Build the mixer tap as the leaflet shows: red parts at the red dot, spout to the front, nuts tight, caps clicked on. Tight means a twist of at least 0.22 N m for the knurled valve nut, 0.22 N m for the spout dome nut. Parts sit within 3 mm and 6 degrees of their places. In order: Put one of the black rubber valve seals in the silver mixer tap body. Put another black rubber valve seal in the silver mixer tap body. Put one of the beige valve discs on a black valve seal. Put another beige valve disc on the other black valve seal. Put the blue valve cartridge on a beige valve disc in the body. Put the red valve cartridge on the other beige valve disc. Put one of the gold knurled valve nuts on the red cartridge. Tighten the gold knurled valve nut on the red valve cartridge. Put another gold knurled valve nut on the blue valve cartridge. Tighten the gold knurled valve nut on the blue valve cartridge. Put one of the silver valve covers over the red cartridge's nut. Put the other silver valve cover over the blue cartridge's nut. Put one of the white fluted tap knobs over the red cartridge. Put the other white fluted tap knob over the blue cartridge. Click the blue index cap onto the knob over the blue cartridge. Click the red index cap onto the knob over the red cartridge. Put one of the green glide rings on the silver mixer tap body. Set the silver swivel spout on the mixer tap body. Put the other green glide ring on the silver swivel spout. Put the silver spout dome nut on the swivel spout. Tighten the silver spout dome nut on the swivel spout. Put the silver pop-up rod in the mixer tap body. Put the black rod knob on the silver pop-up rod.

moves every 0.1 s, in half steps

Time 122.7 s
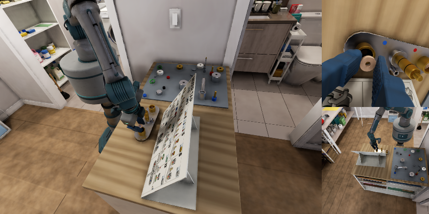C544 R464639362507597524528475593022e427504401

R498508502
R498502502
hold
hold
R499502504
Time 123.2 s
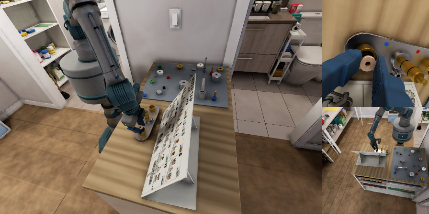C544 R464641362507597523528476593022e427505400

R499506504
R499508504
R498508502
hold
hold
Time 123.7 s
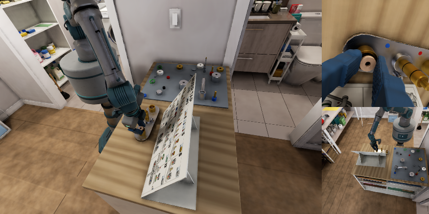C544 R464643362507597523528476593022e428507399

hold
hold
R498498502
R498500502
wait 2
R498498502
hold
R498500502
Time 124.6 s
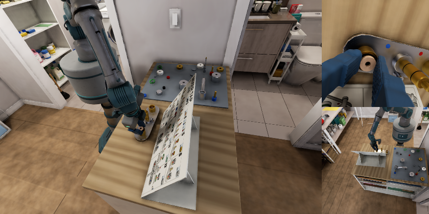C544 R464644362507597523528476593022e428507399

hold
R500500502
hold
hold
R498498502
hold
R498500502
R498500502
R498498502
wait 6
R496496503
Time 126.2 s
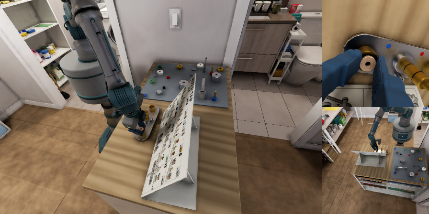C544 R464644362507597523528476593022e428508399

hold
hold
hold
R500498502500500500506
hold
hold
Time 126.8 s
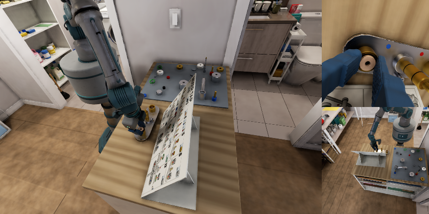C544 R464644362507597523528476593027e428507399

hold
hold
hold
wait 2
R498492502500500500495
R498488502
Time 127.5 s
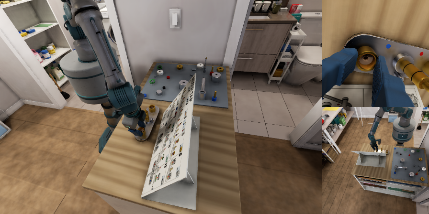C544 R464644362507597523528476593025e428507399

R498482502
R498474502
R498464502
R499456504
R500448508
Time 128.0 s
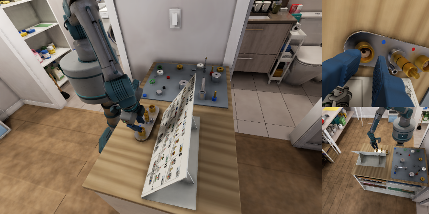C544 R464636362507597523528476593023e427503402

R504444518
R511450536498500500500
R520462557494500501500
R525478574492498502500
R529488582492498502500
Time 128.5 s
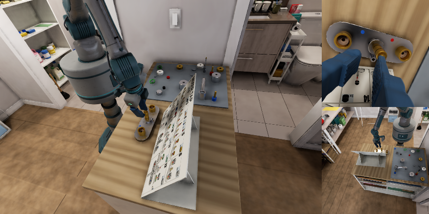C544 R469626375506598519528480594023e427492412

R528494584492498502500
R528496584492498502500
R528496584494498501500
R531496585494498501500
R537498582492498502500
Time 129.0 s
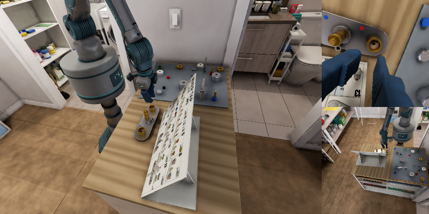C544 R477626397504599512526488596023e433485426

R546496578492498502500
R557498569493498504500
R567498559492498502500
R573500551494498501500
R577500546494498501500
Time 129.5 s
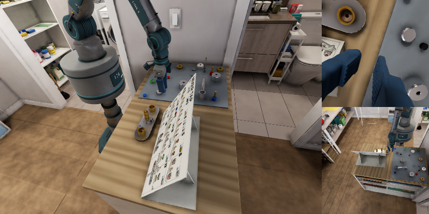C544 R492626411501600505525495597023e443485438

R578500543492498502500
R578498543492498500500
R580500540
R582500531
R585500518
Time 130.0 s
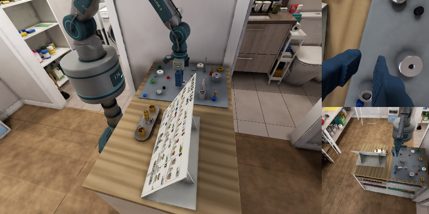C544 R513627422500600500524500597023e454492446

R588500505
R587500493
R587500485
R586500481
R584502483
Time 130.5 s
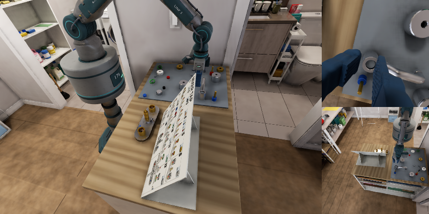C544 R539628419500600500524500597023e465505445

R581502484
R577500485
R567500486
R559504488
R547510491
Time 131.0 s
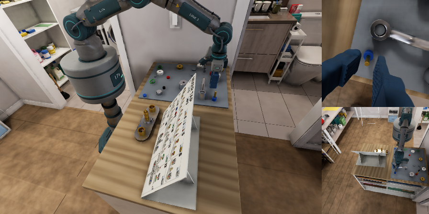C544 R556628415500600501524500597023e474524443

R535516493
R517520496
R504522499
R498516500
R496510501
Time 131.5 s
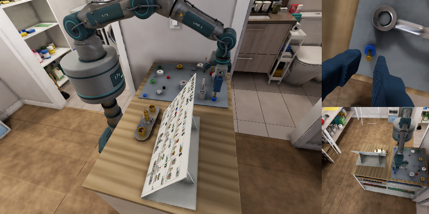C544 R562634414500600500524500597023e477534443

hold
hold
hold
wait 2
R499508496
R498520492498500500500
